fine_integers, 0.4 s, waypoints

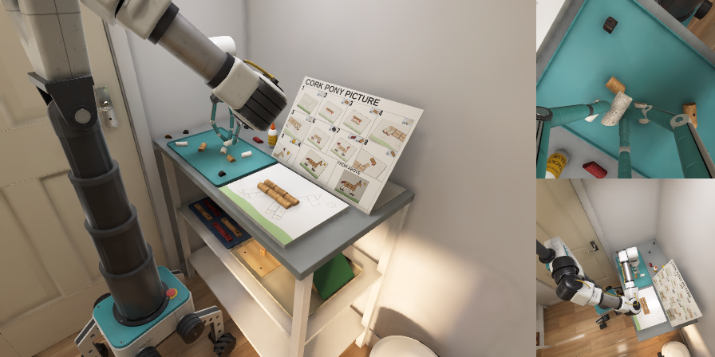R 427 -46 72, 1 1 -100, 3 100 1, 13, tips 0 -30 199, 5 1 200, -5 1 200. Base. Camera -180 -805 532, 61 57 -55, 68 -73 0
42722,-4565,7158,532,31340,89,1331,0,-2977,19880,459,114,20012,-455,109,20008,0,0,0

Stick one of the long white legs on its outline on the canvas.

36168,-17555,7007,6718,30651,-32,0,0,-2743,19830,-246,-98,19783,254,-109,19786,-8,16,-1
